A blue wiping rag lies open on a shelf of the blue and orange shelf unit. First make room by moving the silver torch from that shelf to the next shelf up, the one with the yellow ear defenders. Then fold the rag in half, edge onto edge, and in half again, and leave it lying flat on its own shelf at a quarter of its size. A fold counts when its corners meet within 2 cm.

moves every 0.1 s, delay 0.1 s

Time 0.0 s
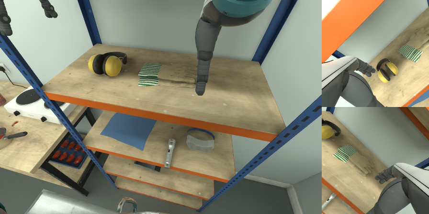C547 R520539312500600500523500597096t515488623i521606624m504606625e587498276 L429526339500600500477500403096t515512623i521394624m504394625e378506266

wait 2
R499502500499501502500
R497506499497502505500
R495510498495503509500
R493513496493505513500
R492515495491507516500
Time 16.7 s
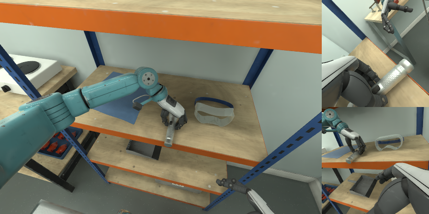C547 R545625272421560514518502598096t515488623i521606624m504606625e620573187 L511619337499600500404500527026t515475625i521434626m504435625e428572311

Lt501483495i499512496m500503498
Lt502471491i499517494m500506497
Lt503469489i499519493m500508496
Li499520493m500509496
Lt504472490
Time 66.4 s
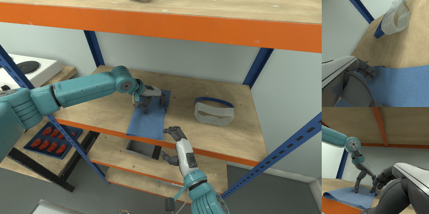C547 R504612314444553563517433572061t515509624i521585625m504585625e565614206 L492620362500600501421501438070t515495624i521410625m504410625e411566309

Lt501496500i500502500m500501500
Lt501491500i499505500m500503500
L499504499t501490500i499506500
L499504496499502500500t500496500i500502500m500501500
L498504493499503500500t500505500i500497500m500497500
L498504491500503500500t500509500i500495500m500496500
L498504490500503500500t501510500i500496500m500496501
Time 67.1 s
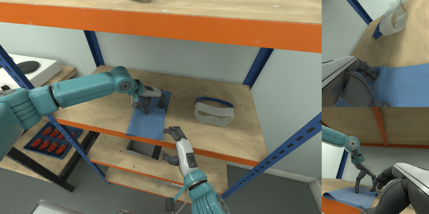C547 R504612314444553563517433572061t515509624i521585625m504585625e565614206 L491620360501600501420501440064t514490624i521412625m504411625e410566308

L497504491499503500500t501508500i500497500
L497504492499502500500t502507500m500498501
Lt502506500i500499500
Lt502505500
Lt502505500i500501500m500498500
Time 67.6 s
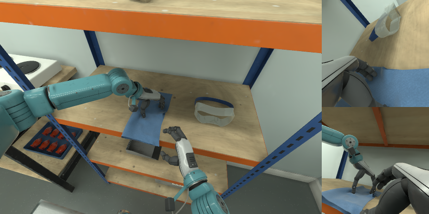C547 R504612314444553563517433572061t515509624i521585625m504585625e565614206 L491620357501600501418501443074t515498625i521408625m504410625e408566307

hold
Lm501497500
Re510499506
Re519499513
Re524498517 Lm500496500
Re526497520
Re528495524 Lt501503499
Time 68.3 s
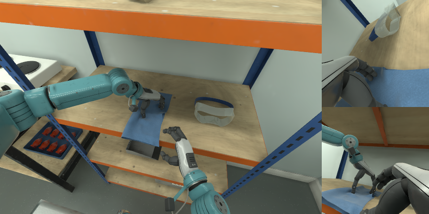C547 R504613314444553563517433572061t515509624i521585625m504585625e572614210 L491620357501600501418501443074t515498625i521409625m505410625e408566307

Re529493527 Lt501501500i500501500m499500501
R499502501e522493523 L499498499500500500500t500492500i500506500m500504500
R497505501502500500500e507498510 L499486499501500498500t501480500i500514500m500508500
R495507501503499499500e495502499 L495476497503498494500t501472498i500519499m500511499
R494508500503499499500e490503495 L487474490504495488500t500505500i500496500m500499500
